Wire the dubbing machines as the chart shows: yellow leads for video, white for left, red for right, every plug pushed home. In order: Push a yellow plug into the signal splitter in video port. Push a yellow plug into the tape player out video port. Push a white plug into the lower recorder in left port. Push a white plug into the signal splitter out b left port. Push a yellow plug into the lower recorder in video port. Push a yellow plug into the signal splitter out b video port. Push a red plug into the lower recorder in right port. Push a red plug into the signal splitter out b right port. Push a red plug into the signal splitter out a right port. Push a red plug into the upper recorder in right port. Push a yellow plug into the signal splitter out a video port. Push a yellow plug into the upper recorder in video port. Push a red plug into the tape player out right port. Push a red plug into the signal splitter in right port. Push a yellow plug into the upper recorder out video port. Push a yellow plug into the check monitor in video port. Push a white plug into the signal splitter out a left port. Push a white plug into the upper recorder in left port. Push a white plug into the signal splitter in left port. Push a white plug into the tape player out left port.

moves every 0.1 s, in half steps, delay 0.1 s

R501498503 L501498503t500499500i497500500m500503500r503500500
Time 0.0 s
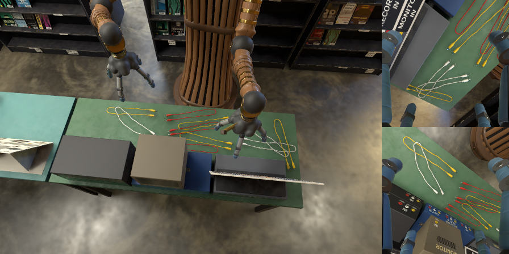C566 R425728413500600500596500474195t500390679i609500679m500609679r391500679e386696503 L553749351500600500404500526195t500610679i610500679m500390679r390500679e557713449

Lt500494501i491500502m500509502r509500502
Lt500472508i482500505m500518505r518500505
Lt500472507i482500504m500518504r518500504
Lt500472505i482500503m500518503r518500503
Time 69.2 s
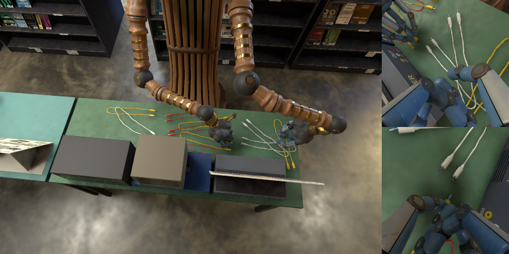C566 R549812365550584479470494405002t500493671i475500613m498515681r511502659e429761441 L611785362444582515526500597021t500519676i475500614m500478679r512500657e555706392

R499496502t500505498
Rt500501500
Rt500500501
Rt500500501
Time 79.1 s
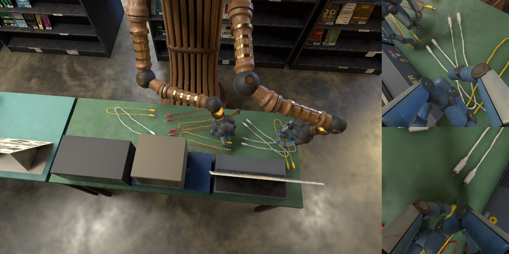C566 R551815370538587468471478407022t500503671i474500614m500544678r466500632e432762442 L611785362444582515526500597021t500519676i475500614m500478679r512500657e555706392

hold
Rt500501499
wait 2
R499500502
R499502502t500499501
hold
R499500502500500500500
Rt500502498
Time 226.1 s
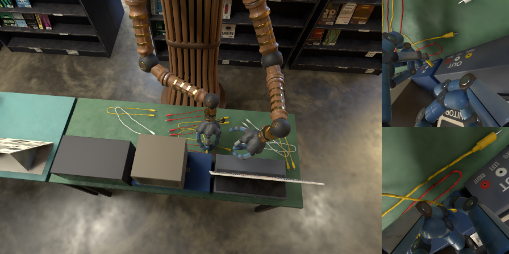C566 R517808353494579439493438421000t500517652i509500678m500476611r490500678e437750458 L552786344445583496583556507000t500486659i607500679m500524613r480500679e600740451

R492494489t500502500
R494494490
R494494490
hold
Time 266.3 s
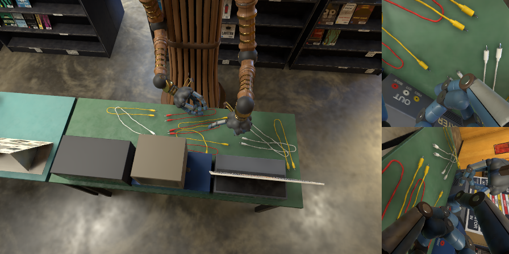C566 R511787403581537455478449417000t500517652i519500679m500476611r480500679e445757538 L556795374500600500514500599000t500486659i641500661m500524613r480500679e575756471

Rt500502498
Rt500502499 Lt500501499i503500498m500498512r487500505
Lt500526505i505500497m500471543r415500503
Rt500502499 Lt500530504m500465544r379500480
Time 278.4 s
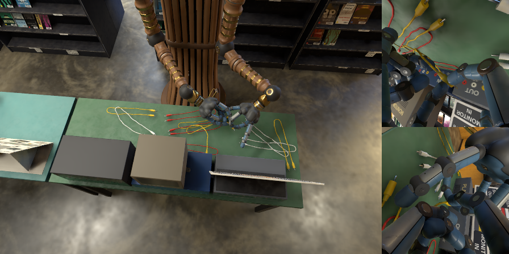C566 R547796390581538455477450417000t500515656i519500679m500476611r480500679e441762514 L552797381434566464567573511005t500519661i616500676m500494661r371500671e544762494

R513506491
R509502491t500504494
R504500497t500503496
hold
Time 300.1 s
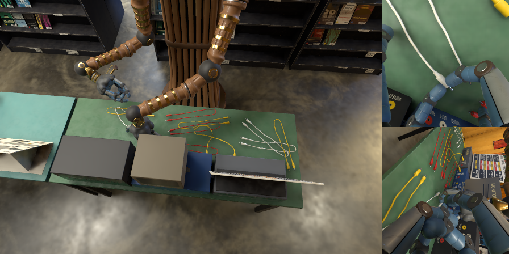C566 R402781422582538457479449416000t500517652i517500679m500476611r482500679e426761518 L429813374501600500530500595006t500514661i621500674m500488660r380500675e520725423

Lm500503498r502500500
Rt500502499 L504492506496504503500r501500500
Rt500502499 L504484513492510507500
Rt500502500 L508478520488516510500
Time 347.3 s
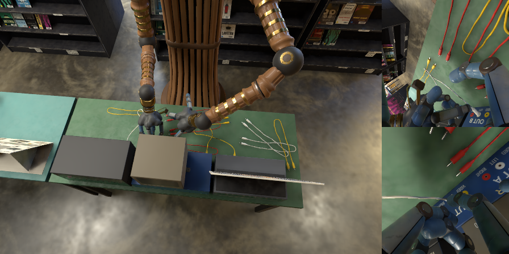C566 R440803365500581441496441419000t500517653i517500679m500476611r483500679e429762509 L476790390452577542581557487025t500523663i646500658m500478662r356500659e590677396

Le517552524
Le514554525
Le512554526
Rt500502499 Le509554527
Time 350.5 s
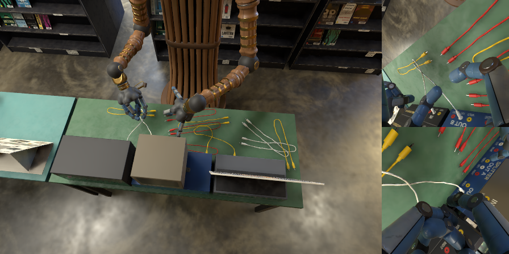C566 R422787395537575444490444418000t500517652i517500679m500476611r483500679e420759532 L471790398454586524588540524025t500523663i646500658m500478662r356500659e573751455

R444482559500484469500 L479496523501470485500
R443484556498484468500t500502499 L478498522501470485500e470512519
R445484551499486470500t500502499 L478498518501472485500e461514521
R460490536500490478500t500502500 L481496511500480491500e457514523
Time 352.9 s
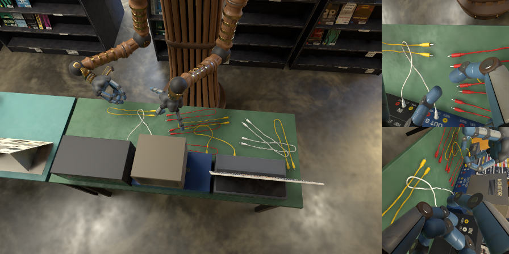C566 R396781418579545458483450415000t500517653i517500679m500476611r483500679e421761514 L460789405469595507573519566025t500523663i646500658m500478662r356500659e539759480

R488498510500498496500e477498502
R485498513499496493500e470496505
R485498513500496491500
R489498508t500502498
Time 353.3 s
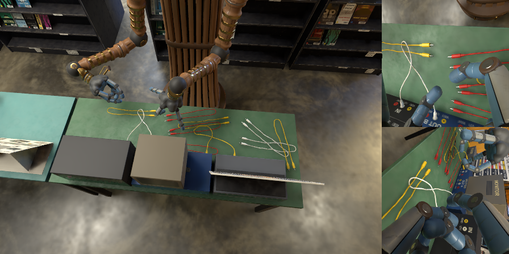C566 R393781420582542460483451415000t500517652i517500679m500476611r483500679e416761515 L460790406469595507572518567025t500523663i646500658m500478662r356500659e537759481

Rt500502499
L504498502
Rt500502499
Rt500502500
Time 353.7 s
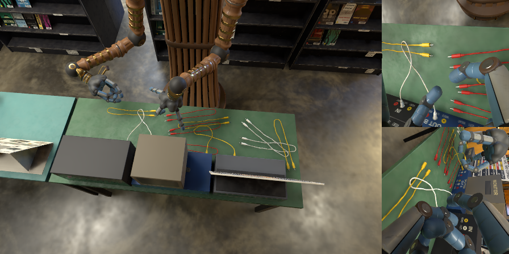C566 R392781421582540460483451414000t500517654i517500679m500476611r483500679e413760516 L460790405469595507572518567025t500523663i646500658m500478662r356500659e537759481

Rt500502500
Rt500502498
Rt500504495 L504498502
R505498503t500504494
Rt500504495
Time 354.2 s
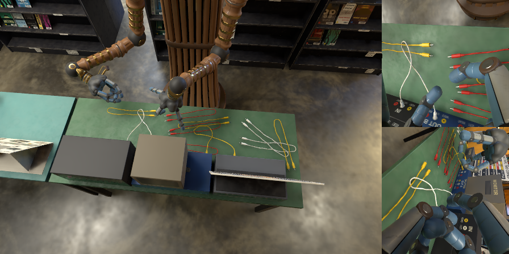C566 R392781421582540460483451414000t500516655i517500679m500476611r483500679e413760516 L460790405469595507572518567025t500523663i646500658m500478662r356500659e537759481

Rt500503496
hold
hold
L499498502499500502500
Rt500502499 L492496503498502504500
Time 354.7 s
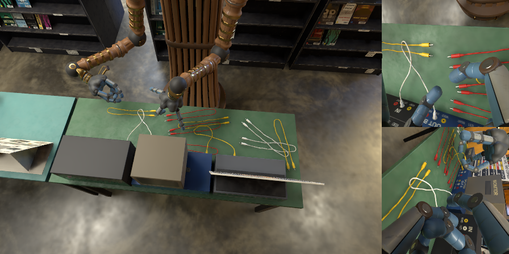C566 R392781421582540460483451414000t500517652i517500679m500476611r483500679e414760516 L460790405469595507572518567025t500523663i646500658m500478662r356500659e537759481

L486494502498502508500
Rt500502499 L478492500496502512500
Rt500502499 L469488500496504513500
Rt500502500 L459484502495504515500
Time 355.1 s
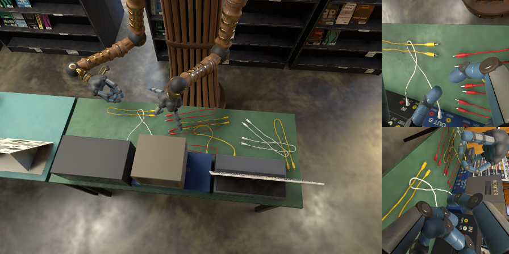C566 R392781421582540460483451414000t500517653i517500679m500476611r483500679e414760516 L456789405464593506572523566025t500523663i646500658m500478662r356500659e537760481

Rt500502500 L451480500495504520500
L445474504495504524500
Rt500504495 L439468505493504528500
L434462507491506531500
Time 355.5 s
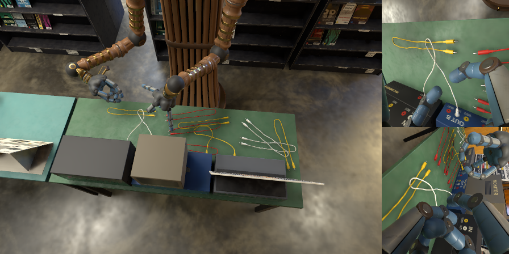C566 R392781421582540460483451414000t500515656i517500679m500476611r483500679e414760516 L445784405452588504570535563025t500523663i646500658m500478662r356500659e536759481

Rt500504494 L429456507492506534500
L426448510493504537500
L424440513494502539500
L423432515496502540500e506500496
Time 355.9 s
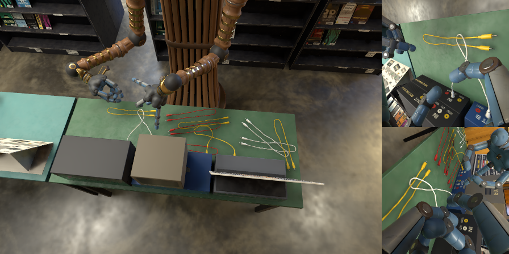C566 R392781421582540460483451414000t500517652i517500679m500476611r483500679e414760516 L428775406433574502561554557025t500523663i646500658m500478662r356500659e536759482

L425422516496502543500
Rt500502498 L432416515497500546500
Rt500502499 L435410519498498548500
L440402517503496548500e506500501
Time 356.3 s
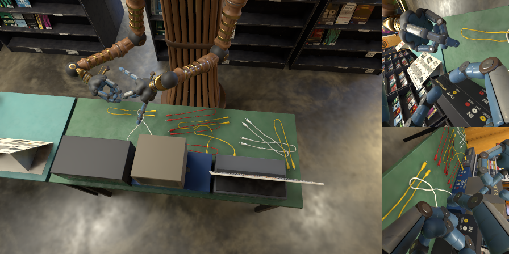C566 R392781421582540460483451414000t500517652i517500679m500476611r483500679e414760516 L410758409414551501543572555025t500523663i646500658m500478662r356500659e536759481

Rt500502500 L449398517504494549500
Rt500502500 L458396513506492550500
Rt500502500 L466396510509492549500
Rt500503498 L476398504512490548500e505502498
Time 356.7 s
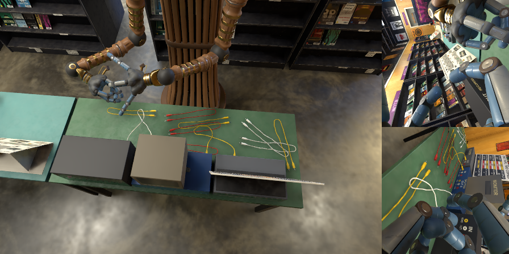C566 R392781421582540460483451414000t500516655i517500679m500476611r483500679e414760516 L397735412402518498514580559025t500523663i646500658m500478662r356500659e536759482

Rt500504495 L487402500514488547500
L497408492518486545500
Rt500504494 L502416487521484542500e504500502
L510426480522482540500
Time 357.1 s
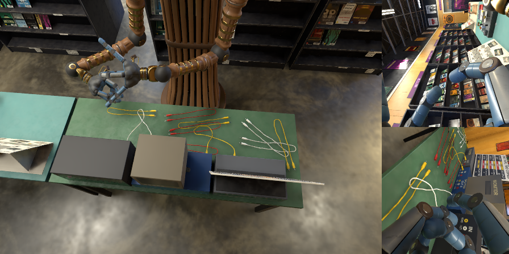C566 R392781421582540460483451414000t500516654i517500679m500476611r483500679e414760516 L393712411402486490483572567025t500523663i646500658m500478662r356500659e537759482

L515436474526482538500
L519450471528482534500e503500499
Rt500502498 L523462467529480532500
Rt500502499 L526476462530480529500
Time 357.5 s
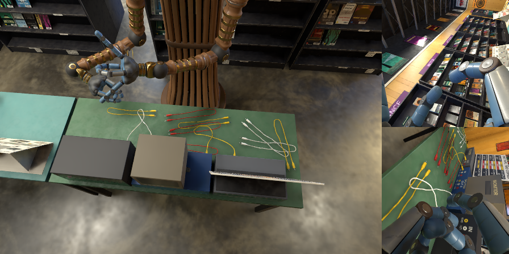C566 R392781421582540460483451414000t500517652i517500679m500476611r483500679e414760516 L395698405411464473457550575025t500523663i646500658m500478662r356500659e537759482

L524488465533482523500e501500498
Rt500502499 L525500463535482520500
Rt500502499 L524508465534482517500
Rt500502500 L520520470534482513500
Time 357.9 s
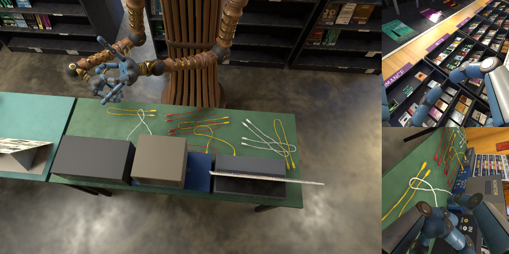C566 R392781421582540460483451414000t500517653i517500679m500476611r483500679e414760516 L401696395423458451440522577025t500523663i646500658m500478662r356500659e538760482

Rt500502500 L519530471533484510500e500500496
Rt500502498 L518538478532486507500
Rt500504495 L517542479531486504500
Rt500504494 L513546487530486502500
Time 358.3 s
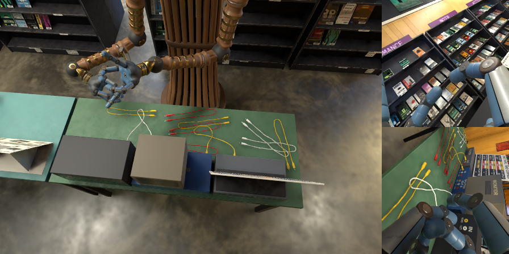C566 R392781421582540460483451414000t500515656i517500679m500476611r483500679e414760516 L405703387433467433430498571025t500523663i646500658m500478662r356500659e538760483

Rt500504495 L512548490529488501500e501500494
Rt500503496 L509548496527490500500
L509546496525492499500
L506544501523494498500
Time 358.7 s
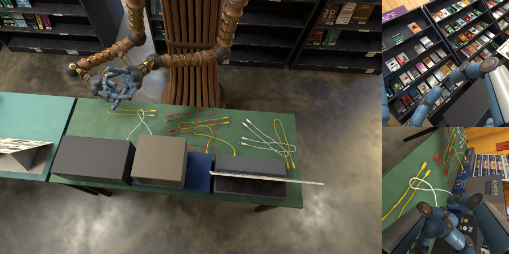C566 R392781421582540460483451414000t500517652i517500679m500476611r483500679e414760516 L408715384440482422424482563025t500523663i646500658m500478662r356500659e539760483

L508540502520494496500
Rt500502499 L506534505517494497500
L506528505515496496500
Rt500502499 L504522504511496496500e501498489
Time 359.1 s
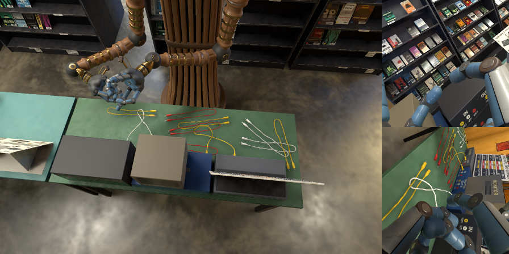C566 R392781421582540460483451414000t500517652i517500679m500476611r483500679e414760516 L409725384443495418421474556025t500523663i646500658m500478662r356500659e539760484

Rt500502499 L504516504508498497500
Rt500502500 L505510503505498498500
Rt500502500 L503504504
hold
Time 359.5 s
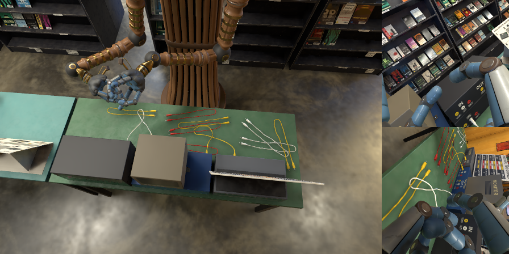C566 R392781421582540460483451414000t500516655i517500679m500476611r483500679e414760516 L409729385445502417420472553025t500523663i646500658m500478662r356500659e539760483

Rt500504495
hold
Rt500504494
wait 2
L504496502
hold
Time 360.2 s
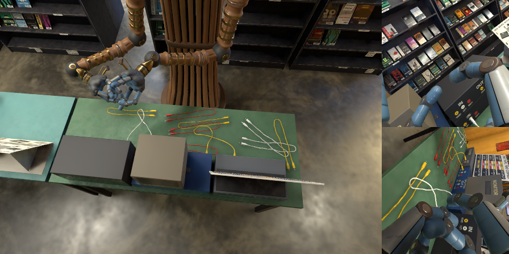C566 R392781421582540460483451414000t500517652i517500679m500476611r483500679e414760516 L409729385445502417420472552025t500523663i646500658m500478662r356500659e539760483

Rt500502499 L504498502
hold
Rt500502499
Rt500502499
Rt500502500 B500494499
Rt500502500 B499484499
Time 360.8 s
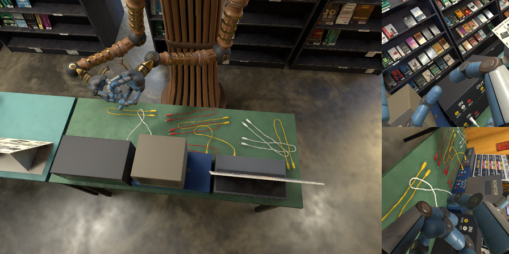C566 R392781421582541460483451414000t500516654i517500679m500475611r483500679e414760516 L409729384445502417420472552025t500523663i646500658m500478662r356500659e539760483

R498500504498500499500t500503498 B498473499
Rt500504495 L494500504500500500500 B498464498
B498456497
Rt500504494 B497451497
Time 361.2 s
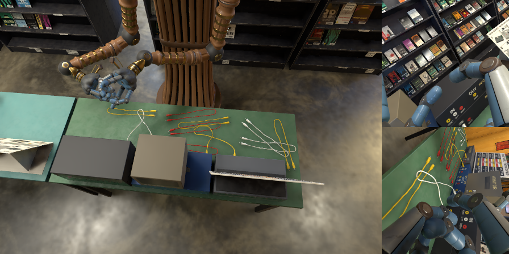C566 R379781423582540460482451415000t500516654i517500679m500476611r483500679e403760518 L396729387444502417420471553025t500523663i646500658m500478662r356500659e528760484

Rt500503496 B497449497
B497450496
B497453496
B497458497
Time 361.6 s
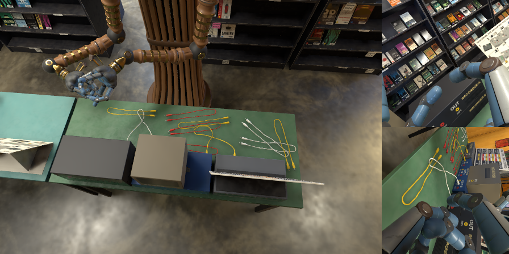C566 R355781428582540459481451415000t500517652i517500679m500476611r483500679e381760522 L371729391443502418421471554025t500523663i646500658m500478662r356500659e506760487

Rt500502498 B498465498
Rt500502499 B499474499
B499485499
Rt500502500
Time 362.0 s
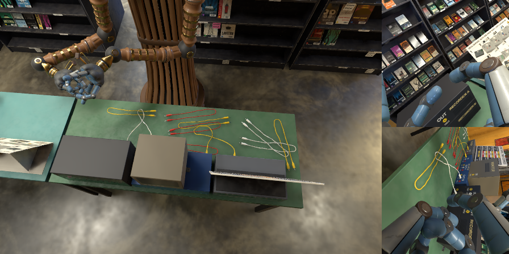C566 R340781430582540458481451415000t500517653i517500679m500476611r483500679e366760524 L357729394443502418421471554025t500523663i646500658m500478662r356500659e490760490

hold
Rt500502500
Rt500502498
Rt500504495
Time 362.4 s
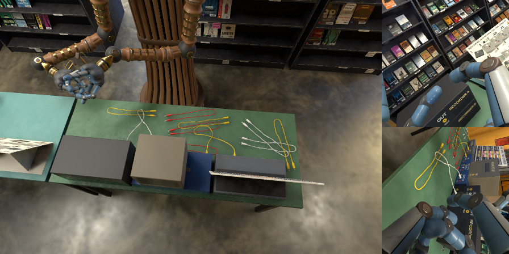C566 R341780431581540458481451415000t500515656i517500679m500476611r483500679e365760525 L358729394443502418421471554025t500523663i646500658m500478662r356500659e489760490

hold
Rt500504495
Rt500503496
hold
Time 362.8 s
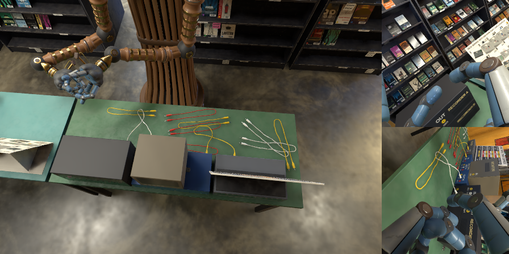C566 R340781431582540458481451415000t500517653i517500679m500476611r483500679e364760525 L357729394443502418421471554025t500523663i646500658m500478662r356500659e489760490

hold
R503496504 L501496503
R501486503t500502499e497486501 L501486503e497486496
R502470501e497470501 L503470504e499470497
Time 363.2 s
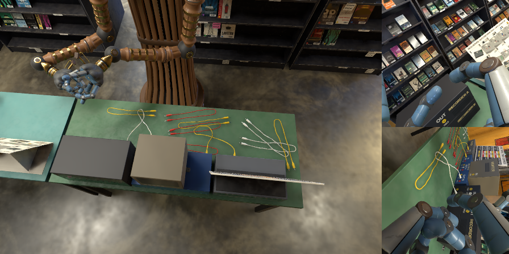C566 R341780431582540458481451415000t500517652i517500679m500476611r483500679e365760525 L357729394443502418421471554025t500523663i646500658m500478662r356500659e489760490

R504456502t500502499e496460503 L504454502e497460496
R504448504t500502499e494458504 L504446502e496458494
R503450504t500502500e494458504 L503450504e496458494
R504458502t500502500e496458500 L504458502e499458497
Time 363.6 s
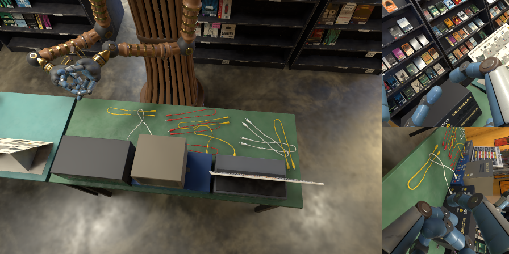C566 R341770431582540458481451415000t500516654i517500679m500475611r483500679e364753525 L357719394443502418421471554025t500523663i646500658m500478662r356500659e488752489

R504458502t500503498e497458501 L502460501e499458497
R504458502t500504495e497458501 L502458501e499458497
R503460504e497458501 L504458502e498458499
R503468504t500504495e498458499 L503468504e501460503
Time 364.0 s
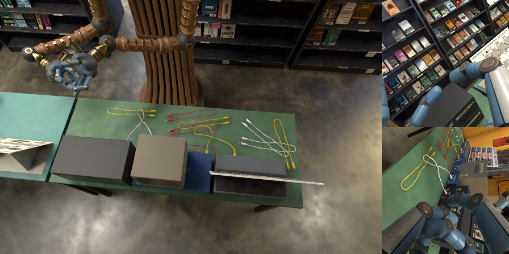C566 R341761431582540458481451415000t500516654i517500679m500476611r483500679e364743525 L357710394443502418421471554025t500523663i646500658m500478662r356500659e488743489

R504482502t500503496 L503482504
hold
hold
hold
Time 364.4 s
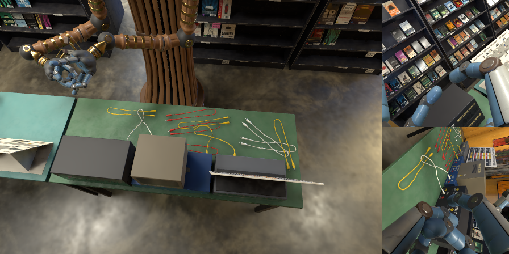C566 R341758431582540458481451415000t500517652i517500679m500476611r483500679e365738525 L357707394443502418421471554025t500523663i646500658m500478662r356500659e489738490

Rt500502498
Rt500502499
L504498502
Rt500502500 L505502498501498498500
L511510492501498494500
Rt500502500 L517516488500496491500
